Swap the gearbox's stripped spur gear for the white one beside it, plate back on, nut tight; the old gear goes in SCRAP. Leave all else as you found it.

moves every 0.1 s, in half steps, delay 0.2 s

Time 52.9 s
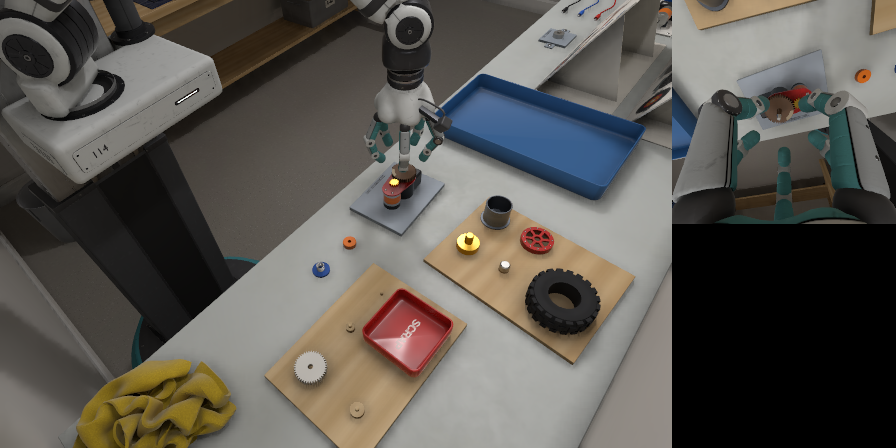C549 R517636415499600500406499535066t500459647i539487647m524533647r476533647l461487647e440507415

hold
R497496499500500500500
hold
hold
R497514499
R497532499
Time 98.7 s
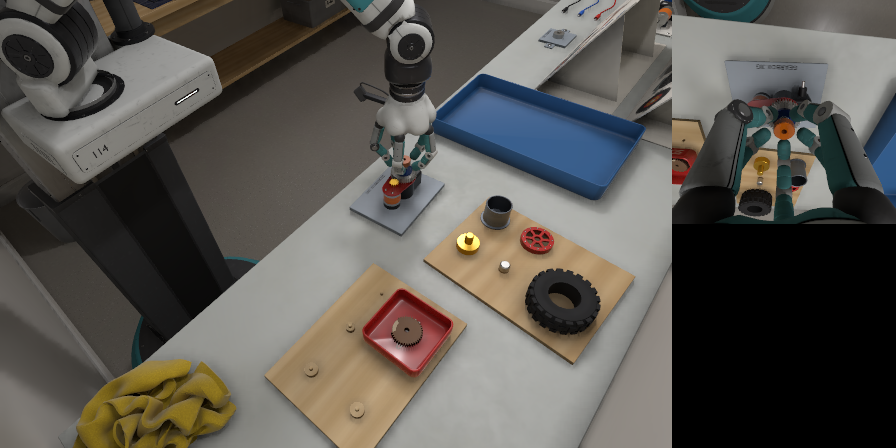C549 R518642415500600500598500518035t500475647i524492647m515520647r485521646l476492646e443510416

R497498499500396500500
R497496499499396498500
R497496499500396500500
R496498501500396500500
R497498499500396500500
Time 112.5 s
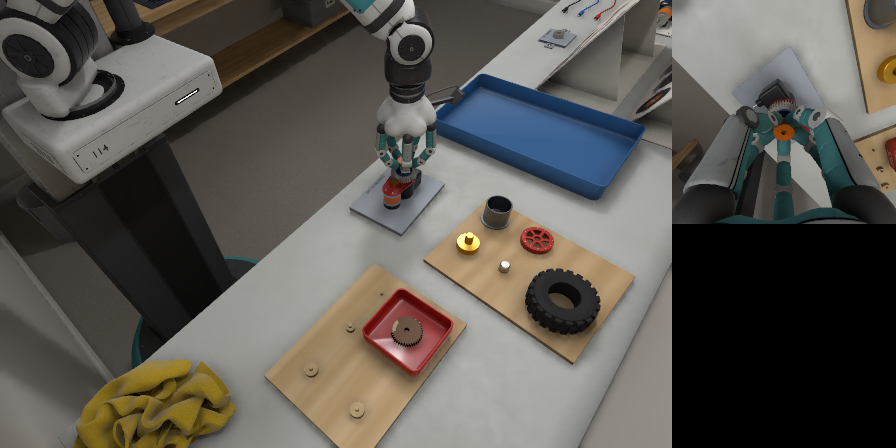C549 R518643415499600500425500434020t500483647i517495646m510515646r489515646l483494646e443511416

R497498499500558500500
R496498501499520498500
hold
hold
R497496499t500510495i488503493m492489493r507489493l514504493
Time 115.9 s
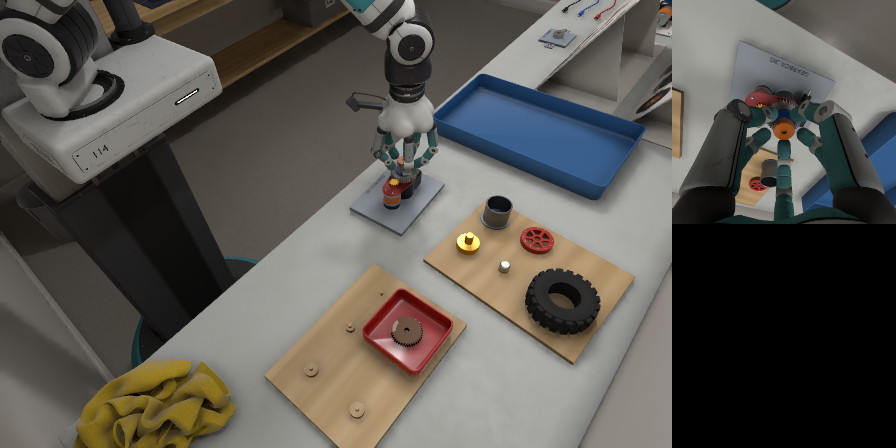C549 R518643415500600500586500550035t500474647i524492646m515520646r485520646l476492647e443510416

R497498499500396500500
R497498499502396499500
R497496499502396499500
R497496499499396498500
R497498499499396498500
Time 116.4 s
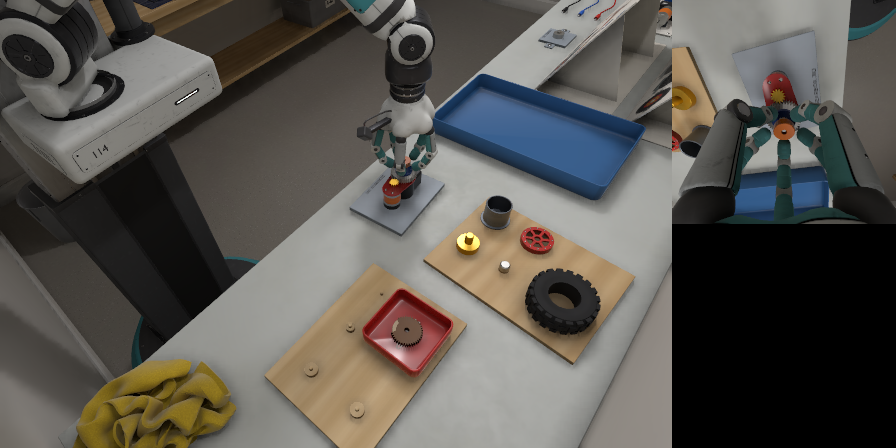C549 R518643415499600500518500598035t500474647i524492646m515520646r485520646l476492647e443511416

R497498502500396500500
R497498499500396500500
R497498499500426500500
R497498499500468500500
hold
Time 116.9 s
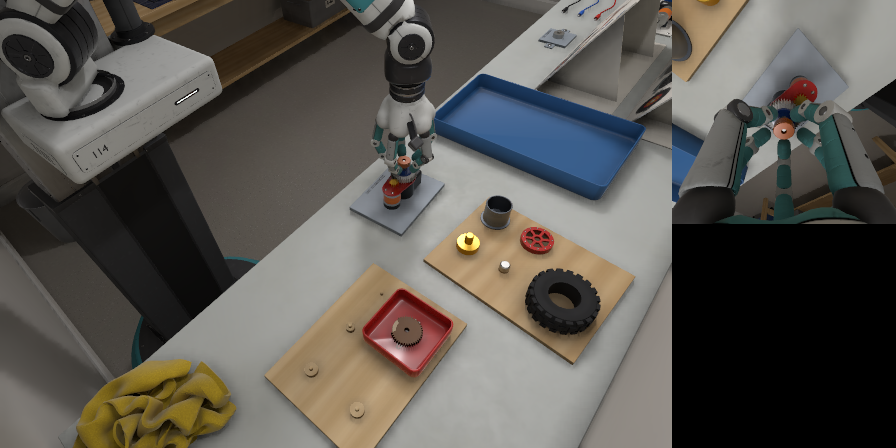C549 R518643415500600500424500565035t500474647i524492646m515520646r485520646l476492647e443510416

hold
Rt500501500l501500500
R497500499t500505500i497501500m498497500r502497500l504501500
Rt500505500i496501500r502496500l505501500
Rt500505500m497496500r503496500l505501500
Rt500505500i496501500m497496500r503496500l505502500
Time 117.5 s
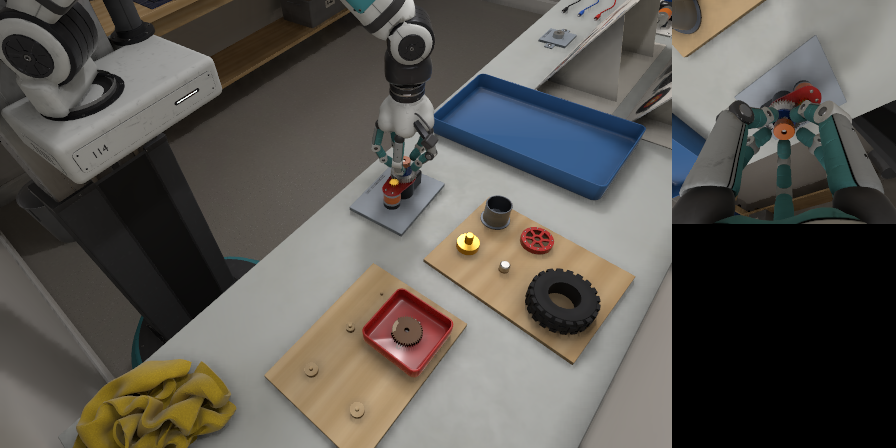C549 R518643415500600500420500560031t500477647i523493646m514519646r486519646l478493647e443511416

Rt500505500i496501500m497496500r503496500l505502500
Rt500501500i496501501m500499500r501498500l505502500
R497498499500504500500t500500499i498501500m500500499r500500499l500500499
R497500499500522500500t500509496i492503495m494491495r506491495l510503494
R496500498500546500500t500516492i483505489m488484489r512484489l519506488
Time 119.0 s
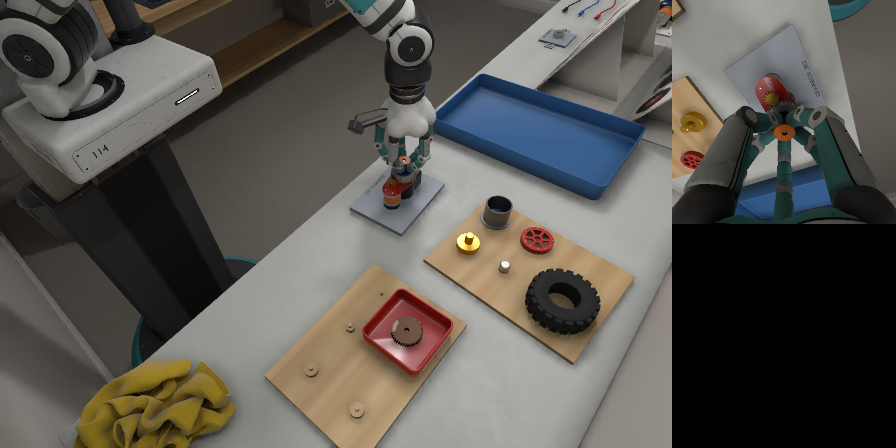C549 R518643415500600500567500574020t500483647i517494646m511515646r490515646l483495646e443511416

R498496501500604500500
R498496501500604500500
R497496499500604500500
R497496499499606498500
R497496499499606498500
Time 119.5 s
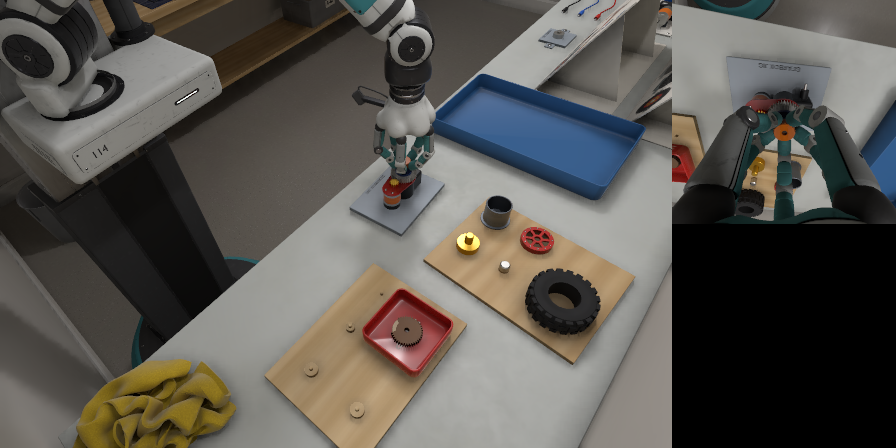C549 R517643415499600500600501497020t500483647i517494646m511515646r490515646l483495646e443511416

R497496499500604500500
R499496498502604499500
R499496498502604499500
R497496499500604500500
R497496499500604500500
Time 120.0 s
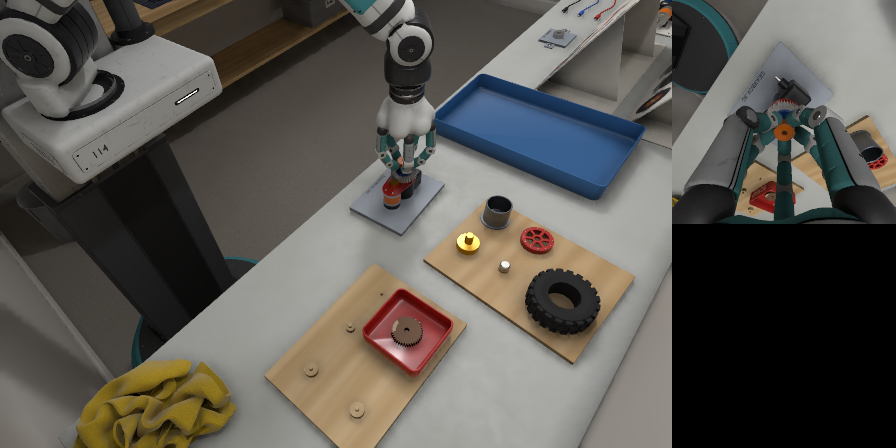C549 R517643415500600500546500411020t500483647i517494646m511514646r490515646l483495646e443511416

R497496499499606498500i479509486m483482485r511478485l525506484
R497496499499606498500t500513493i486508492m487488491r507483491l518503490
R499496498500604500500t500514493i485509491m485488490r507482490l519503490
R499496498500602500500t500516491i483510488m484486487r508480487l521504487
R497498499500594500500t500518490i481511487m482484486r510477485l524504485
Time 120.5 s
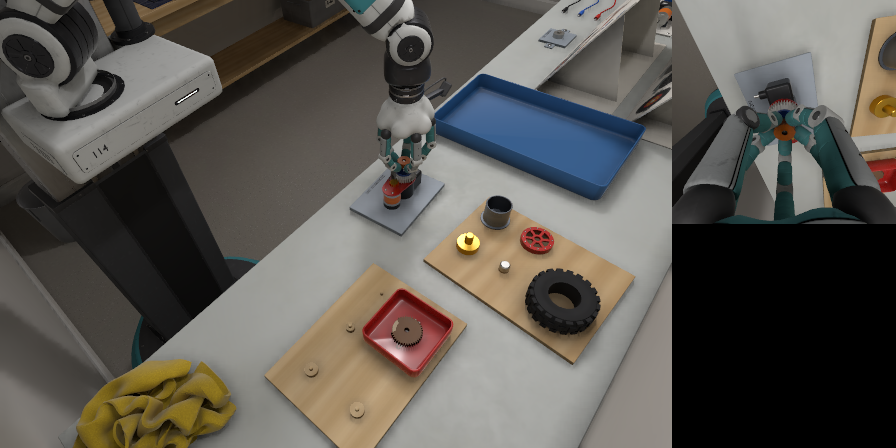C549 R518643415500600500453500411020t500483647i517493646m512514646r490516646l483496646e443511416

R497498499500582500500t500518489i480512486m480484485r510476484l526503484
R496496498500570500500i481513486l526501484
R496496498499562498500i481514486m478486485l526499485
R496496498499552498500i483516487m477487485l526497485
R497496499500542500500i484519486m477487485r507474484l527494484
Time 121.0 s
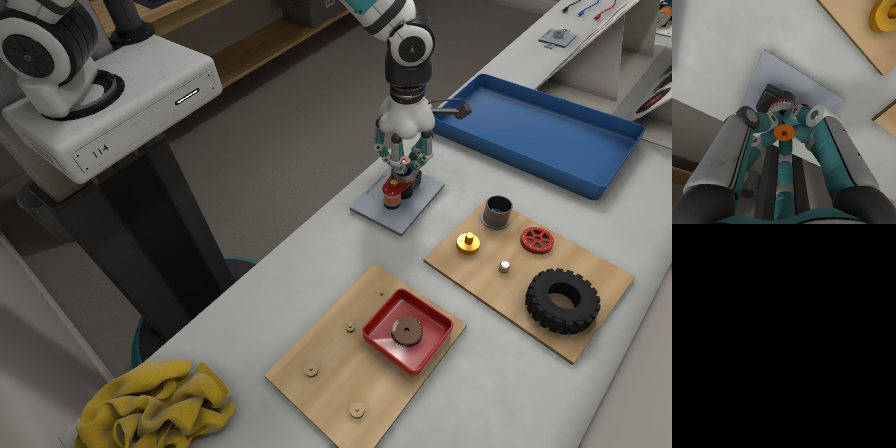C549 R518644415500600500407500464020t500483647i514490645m514512646r492516646l482500646e443511416

R497496499500524500500m476488485r506474484l527492484
R496496498500510500500i485521487r505473485
Ri486522486m476488485r505473484l528491484
hold
Rt500514492i487516490m485487489r507480488l523497488
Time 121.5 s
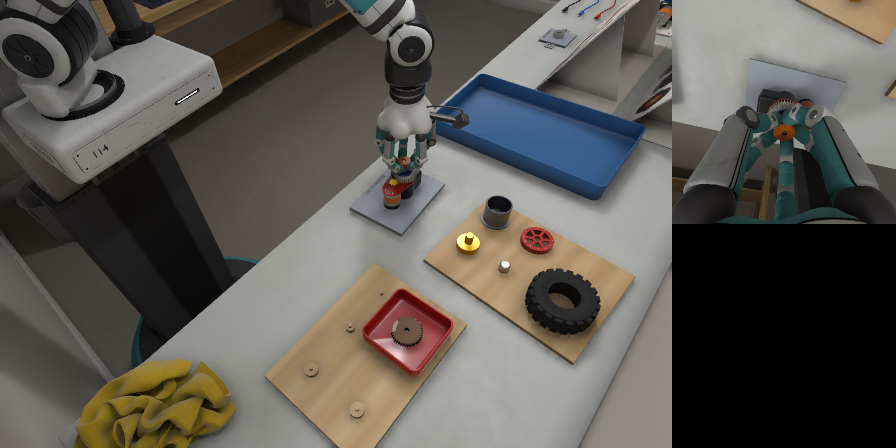C549 R518644415500600500402500481020t500483647i514490645m512513646r492516646l483498646e443511416

Rt500505498i496505497m494496497r502493497l508499497
R497494499t500499500i500499500m501500500r500501500l500501500
Rl499500500
Rt500500499i501501499
Rt500500499m500501499r499500499l500499499
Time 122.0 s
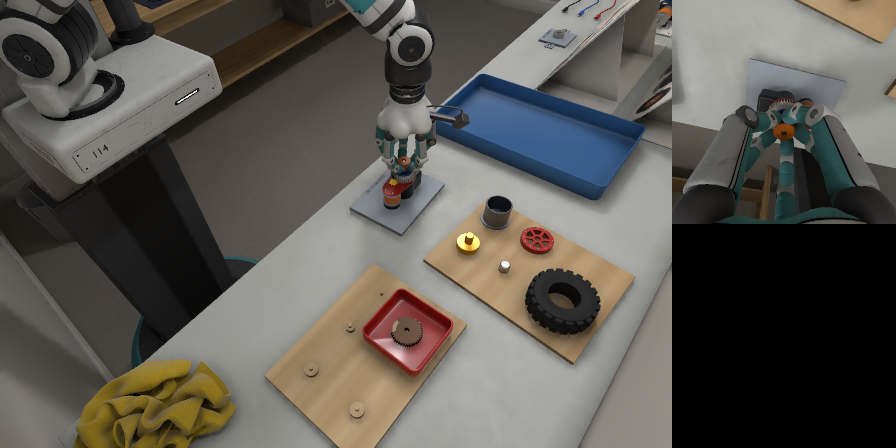C549 R518643415500600500402500482023t500481647i515488645m513514647r492518647l481499647e443511416

Rt500498500i503500500m502502500r498502500l499498499
R497494499t500493500i508500501m504507500r494504500l494495499
R497490499t500490499i512500501m505509500r492506500l490492499
R496480501t500489499i513500501m505510500r491508500l489493500
R494464499t500489500i513499501m506510500r492508500l490495501
R489442488t500490501i512498501m506510501r492509501l490496501
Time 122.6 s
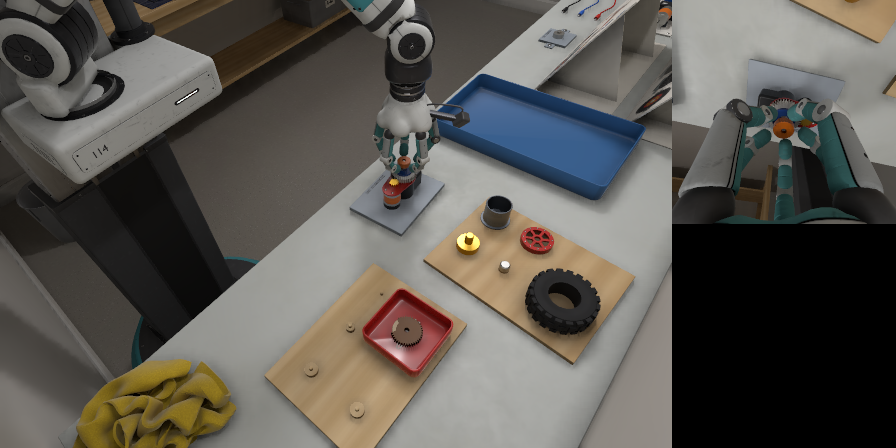C549 R518641415500600500402500482042t500470646i527489646m518523646r484524646l471492646e442510416

R481426472t500489500i512497500m507510500r493509500l490496500
R466426451t500489500i512497500m507510500r493509500l489496500
R456434436t500492500r495507500
R455450434i504499500l495498500
R458462442t500498500
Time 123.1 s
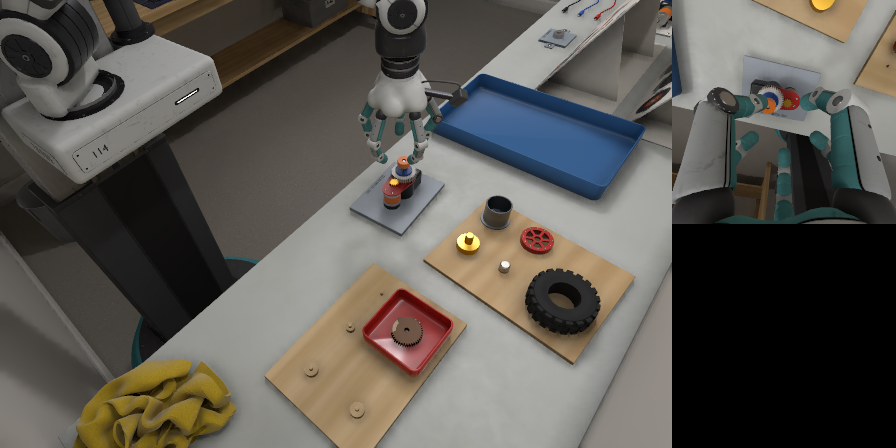C549 R512625405500600500402500482076t500454647i544486647m527537646r474537647l457486647e431499412

R468474457r499501500
R481482472
R488492486
hold
hold
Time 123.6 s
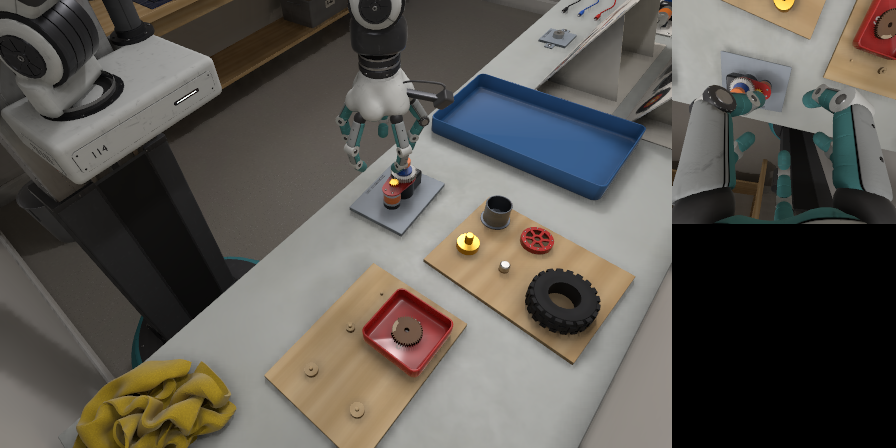C549 R505619395500600500402500482080t500452647i545485647m528539646r472539647l455485646e424495409

hold
hold
hold
hold
hold
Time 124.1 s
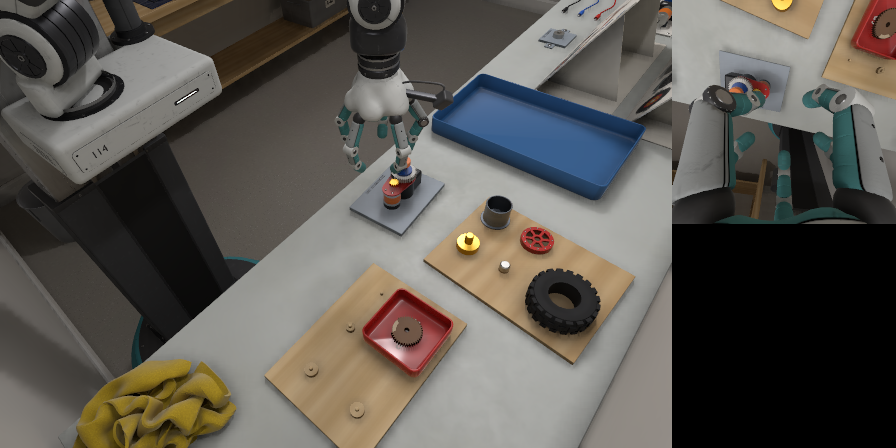C549 R505619395500600500402500482080t500452647i545485647m528539646r472539647l455485646e424495408

hold
hold
hold
hold
hold
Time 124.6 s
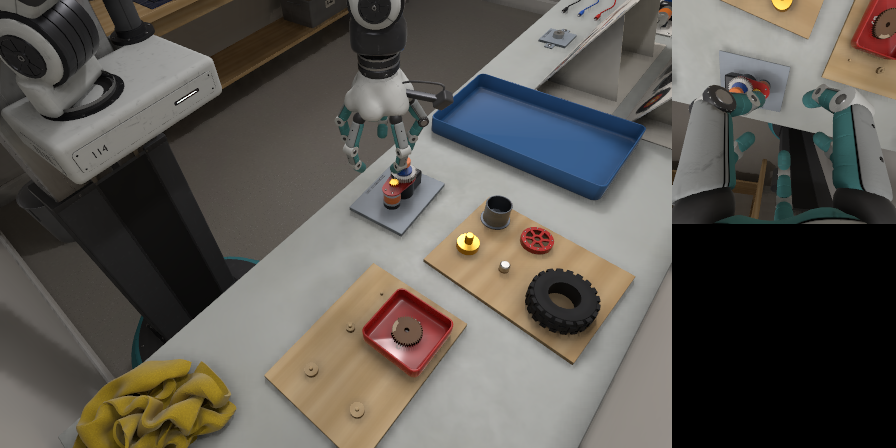C549 R505619395500600500402500482080t500452647i545485647m528539646r472539647l455485646e424495409

done
